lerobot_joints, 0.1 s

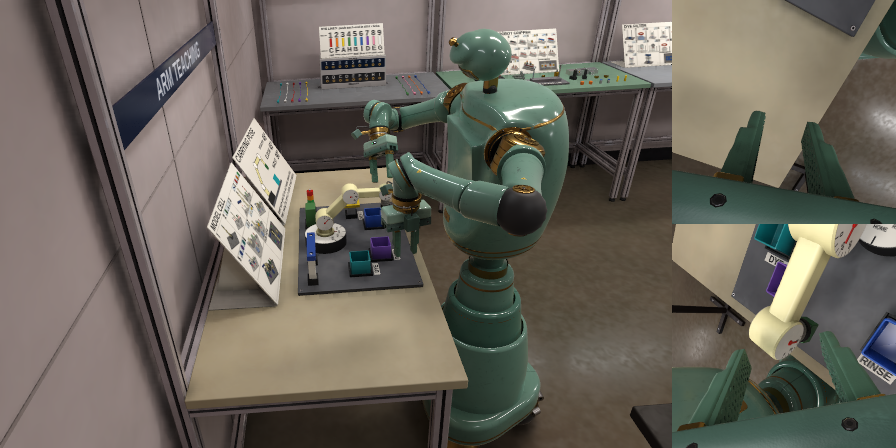R joints 57 51 -48 135 -118 91 10, 339 -94 1069, 1 61 -79, 61 -63 -48, 59. L joints 113 75 -107 135 127 -106 15, 333 305 1049, -1 0 -100, -98 -21 1, 33. Torso joints 367. Base. Camera 525 1341 1727, -2 -87 -50, -100 5 -5
{"right_j1.pos": 56.7, "right_j2.pos": 50.9, "right_j3.pos": -48.4, "right_j4.pos": 135.4, "right_j5.pos": -117.9, "right_j6.pos": 91.2, "right_j7.pos": 9.6, "right_grip.pos": 54, "left_j1.pos": 113.1, "left_j2.pos": 75.0, "left_j3.pos": -106.7, "left_j4.pos": 134.7, "left_j5.pos": 127.1, "left_j6.pos": -105.7, "left_j7.pos": 14.7, "left_grip.pos": 30, "t1.pos": 366.5, "forward.pos": 0.0, "left.pos": 0.0, "turn_left.pos": 0.0}

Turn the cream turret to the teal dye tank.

{"right_j1.pos": 68.9, "right_j2.pos": 43.2, "right_j3.pos": -56.5, "right_j4.pos": 132.0, "right_j5.pos": -125.8, "right_j6.pos": 105.6, "right_j7.pos": 22.5, "right_grip.pos": 49, "left_j1.pos": 113.1, "left_j2.pos": 75.1, "left_j3.pos": -106.7, "left_j4.pos": 134.7, "left_j5.pos": 127.1, "left_j6.pos": -105.7, "left_j7.pos": 14.5, "left_grip.pos": 30, "t1.pos": 366.5, "forward.pos": 0.0, "left.pos": -0.1, "turn_left.pos": 0.0}
